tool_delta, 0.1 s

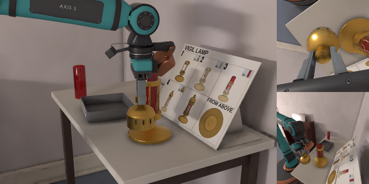R 5 300 897, 0 100 1, -13 -1 99, 31. Camera 482, 0 30 95, 100 1 0

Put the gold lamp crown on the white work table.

R503492525501500524470
